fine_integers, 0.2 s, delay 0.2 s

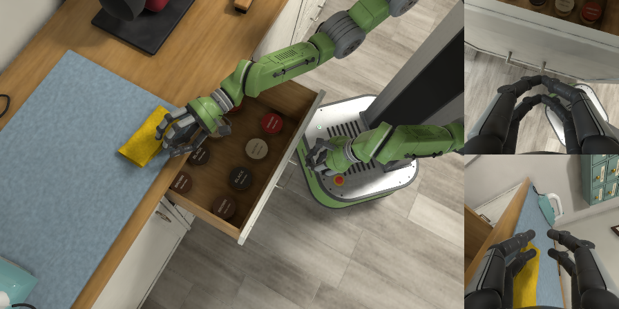R 758 44 942, 91 39 -15, 27 -27 92, 18, tips 18 -17 147, 18 17 147, -18 18 146, -18 -17 146. L 381 135 773, 36 -21 -91, -50 -87 0, 0, tips 18 4 146, 18 -5 146, -18 -5 146, -18 5 146. Camera 693 360 1760, -9 -29 -95, -97 26 1
75758,4431,94243,14262,14878,16358,1770,1842,-1707,14673,1842,1663,14677,-1842,1787,14641,-1842,-1735,14628,38069,13521,77346,28609,-7650,6269,0,1842,432,14570,1842,-494,14578,-1842,-463,14568,-1842,463,14569

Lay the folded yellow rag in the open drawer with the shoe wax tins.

76001,4274,96816,17831,14095,16065,1791,1842,-1652,14668,1842,1724,14697,-1842,1751,14628,-1842,-1739,14604,38081,13532,77344,28611,-7652,6279,0,1842,-2135,12918,1842,3220,11919,-1842,3229,11916,-1842,-3229,11916
